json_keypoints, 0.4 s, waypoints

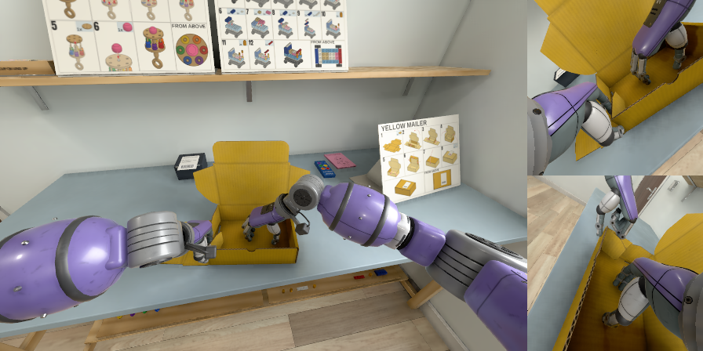R 511 -36 17, 0 0 -100, 31 95 0, 56, tips 15 12 124, 21 85 125, 4 82 125, -13 83 121. L 464 116 43, -5 0 -100, -99 11 5, 6, tips 17 -32 121, 17 -60 121, 6 -45 62, -10 -43 55. Base. Head -6 35. Camera 191 -9 479, 81 -8 -58, -10 -100 0
{"right": {"points": [510.3, -35.6, 137.0, 498.7, -72.0, 17.0, 522.6, 0.5, 17.0], "thumb": [15.0, 12.1, 124.1], "index": [20.9, 84.7, 125.1], "middle": [4.0, 82.2, 124.7], "ring": [-12.8, 83.0, 121.5]}, "left": {"points": [470.0, 115.7, 162.9, 450.9, 117.3, 43.7, 476.7, 114.4, 42.4], "thumb": [17.0, -31.7, 121.5], "index": [17.5, -60.1, 121.5], "middle": [6.1, -45.4, 61.9], "ring": [-10.0, -43.5, 55.4]}, "base": [0.0, 0.0, 0.000], "head": [-0.098, 0.619]}

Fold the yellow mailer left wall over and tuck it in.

{"right": {"points": [509.6, -36.5, 124.8, 496.9, -74.9, 5.4, 520.9, -1.6, 4.2], "thumb": [14.9, 11.7, 124.9], "index": [21.0, 84.3, 125.6], "middle": [4.0, 82.0, 125.6], "ring": [-12.7, 83.1, 121.5]}, "left": {"points": [461.0, 141.9, 163.1, 437.1, 148.0, 43.1, 485.1, 135.9, 43.1], "thumb": [15.6, -12.6, 122.8], "index": [15.6, -81.1, 123.9], "middle": [6.1, -44.4, 68.5], "ring": [-10.0, -42.0, 60.9]}, "base": [0.1, 0.0, 0.000]}
